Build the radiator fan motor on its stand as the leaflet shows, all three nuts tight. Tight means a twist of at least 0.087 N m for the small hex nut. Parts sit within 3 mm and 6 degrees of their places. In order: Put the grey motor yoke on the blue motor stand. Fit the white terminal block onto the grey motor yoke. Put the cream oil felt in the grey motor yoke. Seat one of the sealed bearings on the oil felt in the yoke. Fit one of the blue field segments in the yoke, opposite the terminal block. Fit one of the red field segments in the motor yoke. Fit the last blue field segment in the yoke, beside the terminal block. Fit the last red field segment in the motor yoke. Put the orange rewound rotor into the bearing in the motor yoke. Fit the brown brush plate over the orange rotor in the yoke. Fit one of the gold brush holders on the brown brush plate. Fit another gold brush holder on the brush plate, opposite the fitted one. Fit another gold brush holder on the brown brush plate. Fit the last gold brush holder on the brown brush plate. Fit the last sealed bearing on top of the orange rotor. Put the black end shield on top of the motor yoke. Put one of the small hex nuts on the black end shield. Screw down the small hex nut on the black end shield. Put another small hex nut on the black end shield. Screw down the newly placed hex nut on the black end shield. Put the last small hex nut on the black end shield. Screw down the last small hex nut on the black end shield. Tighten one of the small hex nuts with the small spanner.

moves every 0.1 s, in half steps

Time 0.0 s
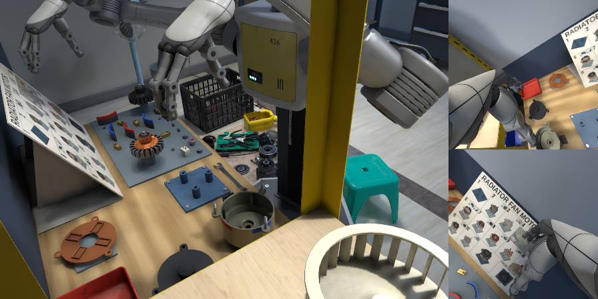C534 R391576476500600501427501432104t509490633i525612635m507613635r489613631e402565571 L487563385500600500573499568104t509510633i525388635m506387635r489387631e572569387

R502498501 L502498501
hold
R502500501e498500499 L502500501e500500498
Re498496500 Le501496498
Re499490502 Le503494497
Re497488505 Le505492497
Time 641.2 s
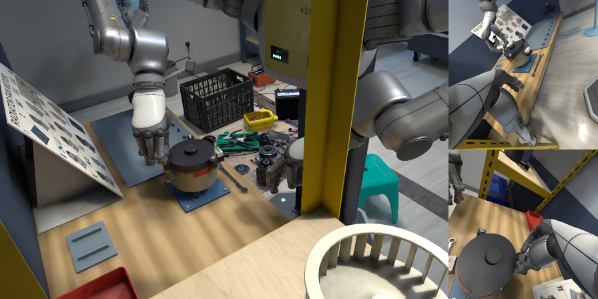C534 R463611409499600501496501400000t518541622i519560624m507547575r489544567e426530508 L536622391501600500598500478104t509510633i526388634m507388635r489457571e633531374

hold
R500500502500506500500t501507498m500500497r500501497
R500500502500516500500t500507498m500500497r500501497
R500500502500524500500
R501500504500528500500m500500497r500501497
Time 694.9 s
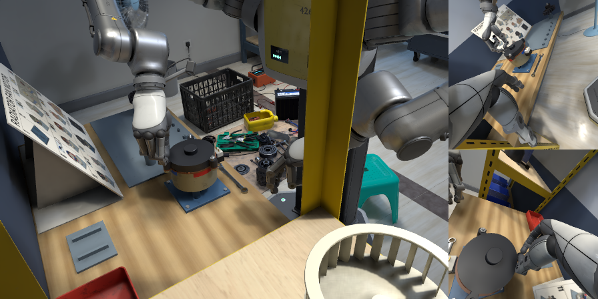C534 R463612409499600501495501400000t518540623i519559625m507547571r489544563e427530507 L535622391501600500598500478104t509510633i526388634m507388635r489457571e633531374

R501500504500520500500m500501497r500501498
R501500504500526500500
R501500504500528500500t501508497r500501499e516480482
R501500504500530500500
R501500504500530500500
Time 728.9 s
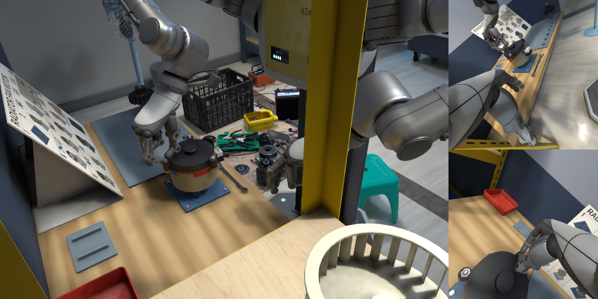C534 R462612410500600501424500435000t518542623i519560624m507548569r489546561e439521491 L536622391501600500598500478104t509510633i526388634m507388635r489457571e634531374

R500500502500536500500t501507497m500500499
R500500502500536500500t501507498
R501500504500534500500
R501502504502534500500e523502469
R500502502502534500500
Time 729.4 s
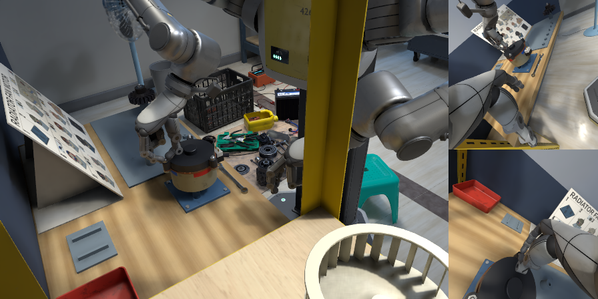C534 R462612410501600501407501464000t518542623i519560624m507548568r489547560e444521484 L536622391501600500598500478104t509510633i526388634m507388635r489457571e634531374

R500502502500534500500
R500502502500536500500
R500502502500534500500
R500502502500534500500
R500502502500534500500
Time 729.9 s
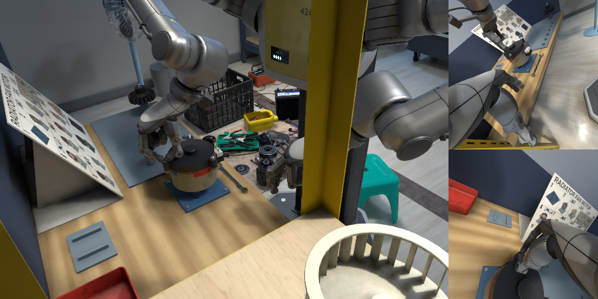C534 R463612410501600500400501496000t518542623i519560624m507548568r489547560e449522478 L536622391501600500598500478104t509510633i526388634m507388635r489457571e634532374

R500502502500532500500
R500502502500532500500
R500502502502532500500
R500500502502532500500
R500500502500530500500
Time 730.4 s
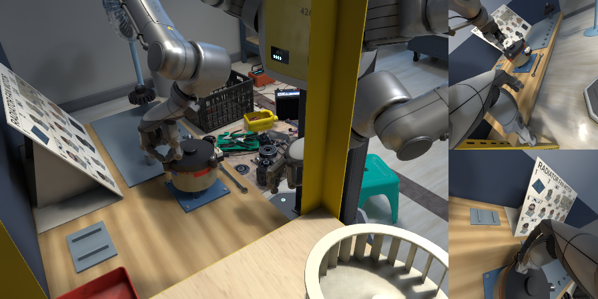C534 R463612410501600501404501527000t518542623i519560624m507548568r489547560e452526473 L536622391501600500598500478104t509510633i526388634m507388635r489457571e634532374

R499502502500528500500
R499500502500528500500
R499500502500528500500
R500500502500526500500
R500500502500516500500
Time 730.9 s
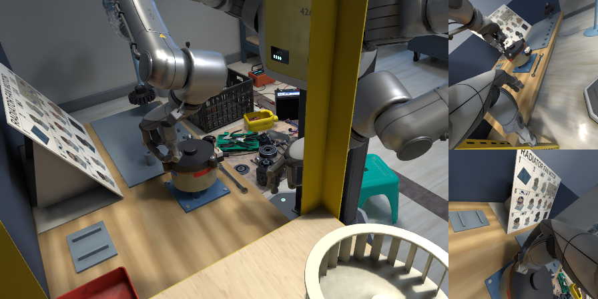C534 R463612410501600501414500551000t518542623i519560624m507548568r489547560e454529469 L536622391501600500598500478104t509510633i526388634m507388635r489457571e634531374

hold
hold
Rt500504498i500496498
Rt500499500i500499500
Ri500501500
